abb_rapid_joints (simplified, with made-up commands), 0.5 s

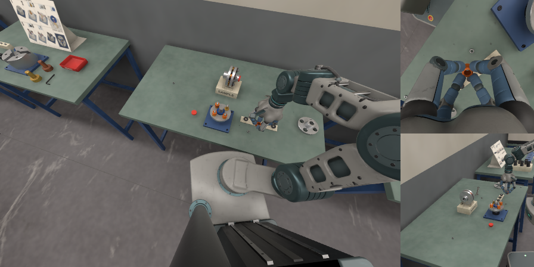R joints 107 -107 -3 128 1 55 23, 292 -158 114, 0 -1 -100, 92 -39 0, 18, tips 0 -18 157, 19 0 157, 0 18 157, -18 0 157. Torso joints 585. Base. Camera 1 157 684, 42 -4 -91, -9 -100 0
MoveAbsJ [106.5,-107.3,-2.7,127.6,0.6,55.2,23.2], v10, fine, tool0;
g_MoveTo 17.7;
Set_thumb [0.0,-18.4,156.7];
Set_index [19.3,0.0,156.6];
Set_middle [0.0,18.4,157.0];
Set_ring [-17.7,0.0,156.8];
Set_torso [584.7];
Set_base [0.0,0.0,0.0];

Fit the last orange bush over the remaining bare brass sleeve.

MoveAbsJ [92.9,-109.6,5.9,110.9,0.0,63.2,39.5], v300, fine, tool0;
g_MoveTo 2.9;
Set_thumb [0.0,-11.5,153.4];
Set_index [9.4,0.0,152.1];
Set_middle [0.0,7.3,151.6];
Set_ring [-6.8,0.0,151.5];
Set_base [0.3,0.0,0.0];
